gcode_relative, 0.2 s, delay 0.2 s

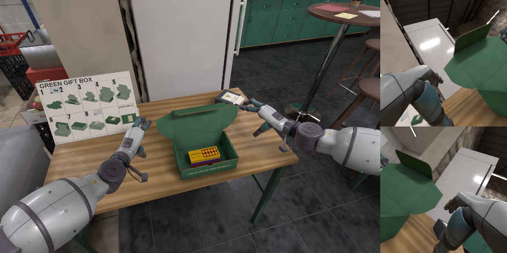R 742 -262 904, 66 24 -71, 66 24 71, 119, tips 22 -14 152, 30 129 154, 6 130 155. L 764 216 904, 64 -30 -71, -64 30 -71, 119, tips 21 14 152, 30 -130 154, 6 -130 155. Base. Camera 159 186 1505, 71 -20 -68, -28 -96 -1

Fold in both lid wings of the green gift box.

T1 G91 G1 X0.0 Y6.6 Z-0.3 A0.0 B0.0 C-0.2 S119.0
T2 G91 G1 X-0.9 Y-7.8 Z-0.2
